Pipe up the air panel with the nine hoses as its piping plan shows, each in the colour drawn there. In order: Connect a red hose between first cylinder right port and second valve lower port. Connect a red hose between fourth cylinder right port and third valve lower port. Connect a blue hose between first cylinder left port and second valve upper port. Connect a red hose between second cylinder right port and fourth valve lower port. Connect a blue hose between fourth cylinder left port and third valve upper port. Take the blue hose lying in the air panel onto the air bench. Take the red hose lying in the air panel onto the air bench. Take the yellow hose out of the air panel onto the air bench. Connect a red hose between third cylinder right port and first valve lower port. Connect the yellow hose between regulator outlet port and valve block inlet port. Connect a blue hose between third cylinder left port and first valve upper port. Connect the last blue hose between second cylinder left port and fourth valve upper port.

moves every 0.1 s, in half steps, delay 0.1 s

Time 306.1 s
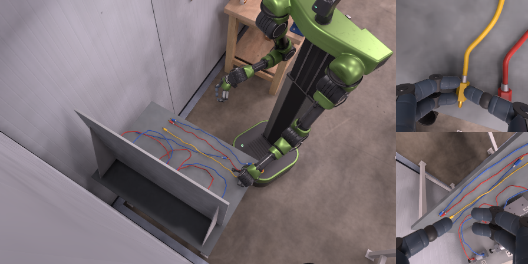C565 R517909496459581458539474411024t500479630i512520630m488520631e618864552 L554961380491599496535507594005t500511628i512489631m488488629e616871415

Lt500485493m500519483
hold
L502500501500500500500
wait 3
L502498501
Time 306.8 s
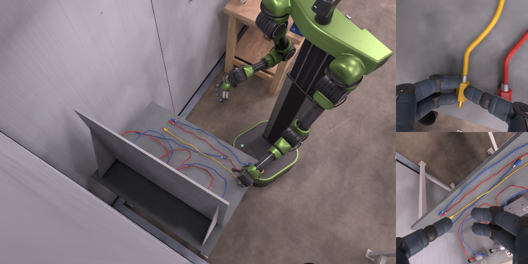C565 R517909496459581458539474411024t500479630i512520630m488520631e618864552 L554961380491599496535507594005t500511628i512490631m488488629e616871415

hold
hold
hold
L502500501t500487495i500517488m500517488
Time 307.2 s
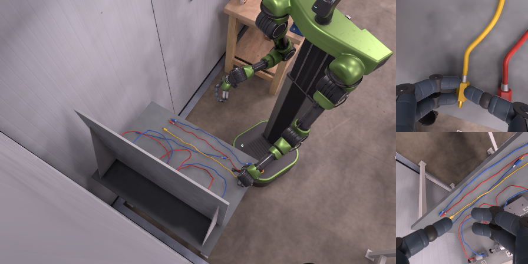C565 R517909496459581458539474411024t500479630i512520630m488520631e618864552 L554961380491599496535507594005t500511628i512489631m488488629e616871415

Lt500495498i500508495m500508494
Lt500501500i500499500m500499500
Lt500502500i500498500m500498500
Lt500503500i500497500m500497500
Lt500504500i500496500m500496500
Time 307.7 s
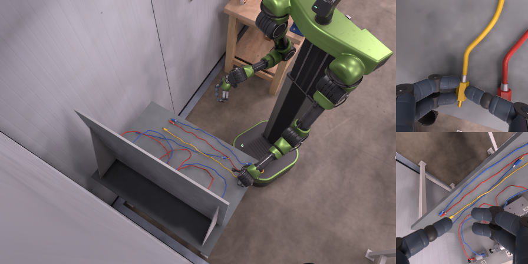C565 R517909496459581458539474411024t500479630i512520630m488520631e618864552 L554961381491599496535507594008t500512628i512488631m488486629e616871415

Lt500508500i500491499m500494500
Lt500508501i500491499m500496501
Lt500505501i500494499
Li500499500m500499501
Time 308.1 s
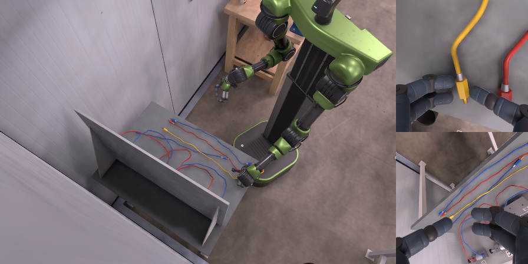C565 R517909496459581458539474411024t500479630i512520630m488520631e618864552 L554961380491599496535507594023t500520629i512479630m488481630e616871415

hold
hold
hold
L503498500
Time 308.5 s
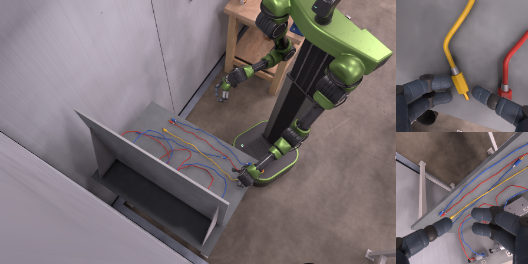C565 R517909496459581458539474411024t500479630i512520630m488520631e618864552 L554961380491599496535507594024t500521629i512479630m488481630e616871415

L504494501
L504482501
L503466502
L510450510493500502500
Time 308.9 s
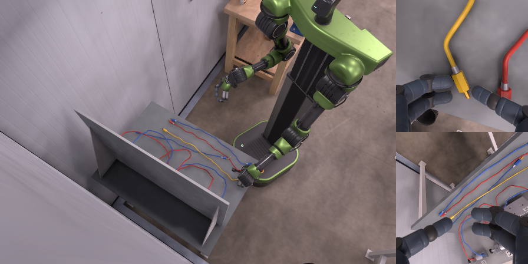C565 R517909496459581458539474411024t500479630i512520630m488520631e618864552 L554961380491599496535507594024t500521629i512480630m488480630e616871415

L519440521485500506500
L535434530477504507500
L548428533470508509500
L557430528467518509500
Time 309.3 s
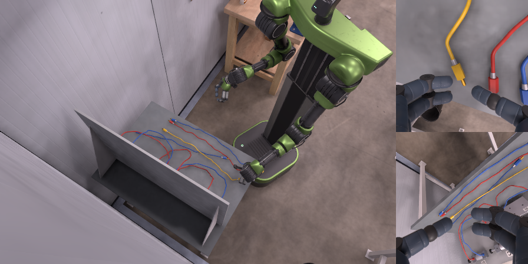C565 R517909496459581458539474411024t500479630i512520630m488520631e618864552 L557951383488599488535515592024t500521629i512480630m488480630e628875425

L565436521467524509500
L571444513467530507500
L580450505468534505500
L593454495470538502500
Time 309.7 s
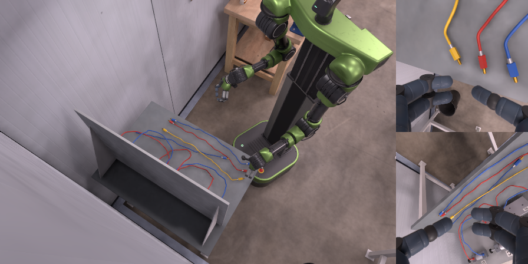C565 R517909496459581458539474411024t500479630i512520630m488520631e618864552 L565942386481595475544531584024t500521629i512480630m488480630e639876433

L605458487473540499500
L617462478478540495500
L625468472482538491500
L621476466487534487500
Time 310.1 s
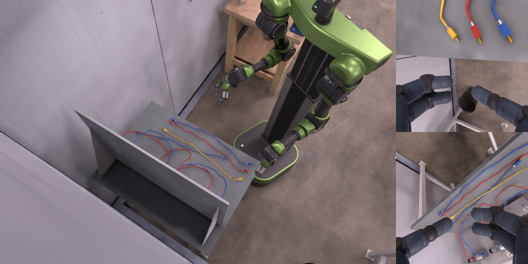C565 R517909496459581458539474411024t500479630i512520630m488520631e618864552 L581935384474590465560543568024t500521629i512480630m488480630e653875444

L613484464488530486500
L592490468491522485500
L571494475494516488500
L544496484
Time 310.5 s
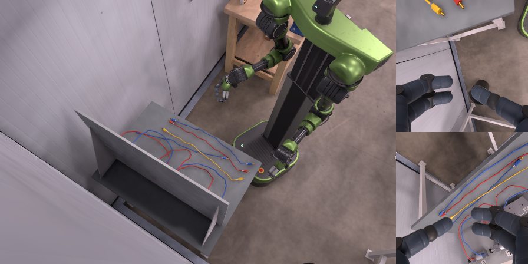C565 R517909496459581458539474411024t500479630i512520630m488520631e618864552 L599931379473589464573543553024t500521629i512480630m488480630e658872454

L525500492
L510500497498502496500
hold
hold
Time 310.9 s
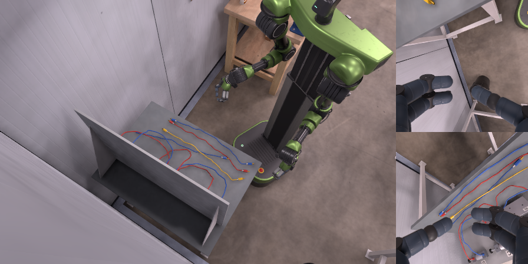C565 R517909496459581458539474411024t500479630i512520630m488520631e618864552 L604931377475590464577541549024t500521629i512480630m488480630e657872456

hold
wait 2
L501500498
L500500497
hold
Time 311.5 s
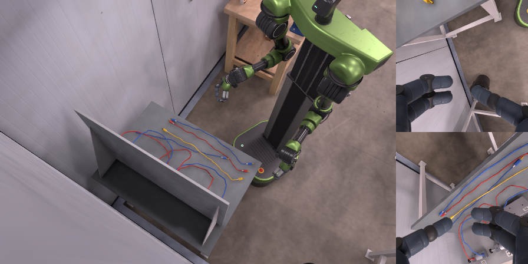C565 R517909496459581458539474411024t500479630i512520630m488520631e618864552 L604931376475590464577541549024t500521629i512480630m488480630e657872456

hold
hold
hold
B503495504
B509485511
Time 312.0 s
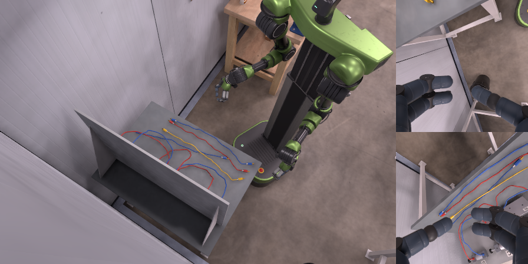C565 R517909496459581458539474411024t500479630i512520630m488520631e618864552 L604931376475590464577541549024t500521629i512480630m488480630e657872456

B517473520
B524463527
B529455533
B532450537
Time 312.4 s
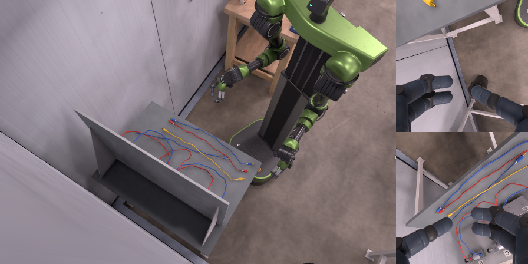C565 R504908494461581456545475414024t500479630i512520630m488520631e597864558 L599931381477590462574541554024t500521629i512480630m488480630e644872465

B534448539
B533450538
B529455534
B523463528
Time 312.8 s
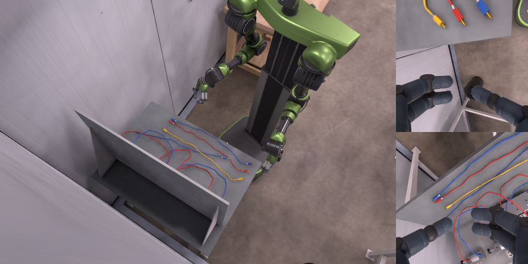C565 R481909492466581452553474419024t500479630i512520630m488520631e572864564 L588931388482590460568541561024t500521629i512480630m488480630e627872475

B517473521
B510484512
B506493506
B510494507
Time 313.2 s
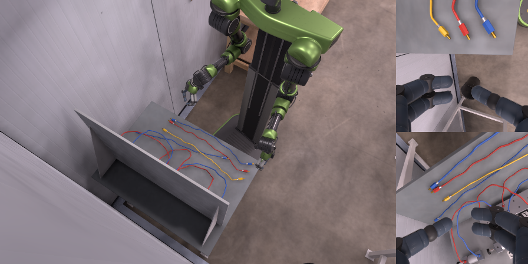C565 R468909488470581450558474423024t500479630i512520630m488520631e554864566 L581931392485590459564541565024t500521629i512480630m488480630e614872481

B522488515
B534480523
B544474529
B551471533
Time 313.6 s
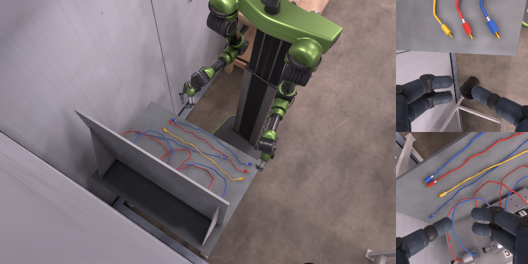C565 R461908479471581448562475426024t500479630i512520630m488520631e536864559 L578931389486590458560541569024t500521629i512480630m488480630e602872479

B554470536
B553470535
B548473532
B540478527
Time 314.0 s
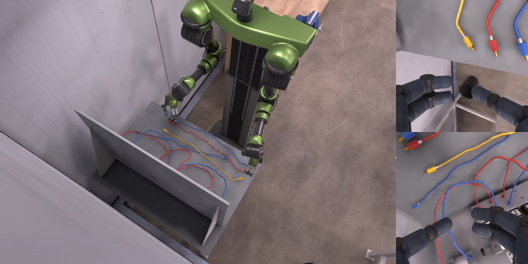C565 R438909461477581446568474432024t500479630i512520630m488520631e513864551 L563931382491590457554540574024t500521629i512480630m488480630e584872476

B529484521
B517490513
hold
hold
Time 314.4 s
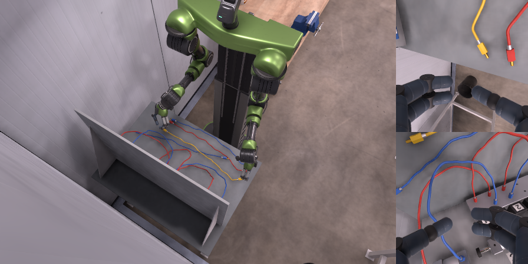C565 R427909448481581445573474436024t500479630i512520630m488520631e495864542 L557931377494590457549540577024t500521629i512480630m488480630e572872472

hold
hold
hold
hold
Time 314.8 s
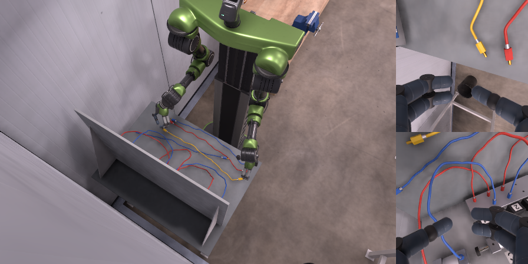C565 R429908449480581445573474436024t500479630i512520630m488520631e495864542 L559931378493590457549541577024t500521629i512480630m488480630e572872472

hold
hold
hold
hold
